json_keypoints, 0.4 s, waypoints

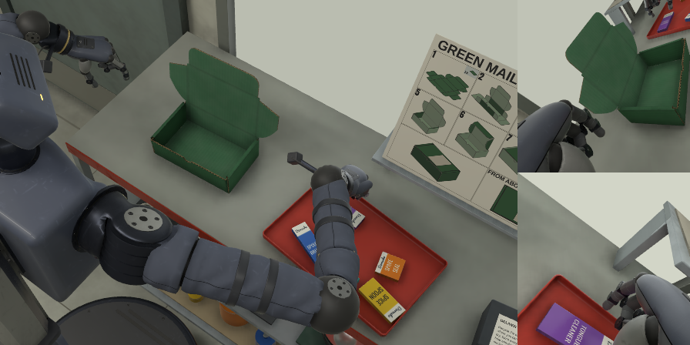R 552 -363 67, 0 0 -100, 100 -7 0, 40, tips 15 9 124, 15 85 125, 6 44 74, -10 40 66, -22 39 59. L 445 243 170, 12 -12 -99, -69 70 -17, 41, tips 15 -9 125, 15 -85 125, 6 -44 74, -10 -40 66, -21 -39 59. Base. Camera -230 -676 1370, 46 32 -83, 58 -81 1
{"right": {"points": [552.2, -363.7, 186.7, 521.8, -361.1, 66.7, 581.9, -365.5, 66.6], "thumb": [14.9, 9.1, 124.1], "index": [14.9, 84.8, 125.4], "middle": [6.1, 43.9, 74.1], "ring": [-9.6, 40.2, 65.8], "little": [-21.7, 38.8, 59.3]}, "left": {"points": [431.3, 256.9, 288.1, 424.2, 264.0, 164.7, 466.5, 221.3, 174.9], "thumb": [14.8, -8.6, 124.8], "index": [15.2, -85.5, 125.5], "middle": [6.3, -43.6, 74.3], "ring": [-9.7, -40.0, 66.2], "little": [-21.5, -39.0, 59.5]}, "base": [0.0, 0.0, 0.000]}

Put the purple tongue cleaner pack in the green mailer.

{"right": {"points": [550.1, -364.2, 140.6, 520.0, -361.6, 20.7, 579.8, -366.0, 20.5], "thumb": [14.9, 9.3, 124.2], "index": [14.9, 84.5, 125.4], "middle": [5.8, 43.2, 73.4], "ring": [-9.7, 40.2, 66.0], "little": [-21.5, 38.9, 59.3]}, "left": {"points": [431.3, 256.8, 288.2, 424.1, 263.9, 164.8, 466.5, 221.1, 175.0], "thumb": [15.0, -8.4, 124.8], "index": [15.2, -85.7, 125.5], "middle": [6.2, -43.5, 74.4], "ring": [-10.2, -40.0, 66.1], "little": [-21.1, -39.3, 59.8]}}
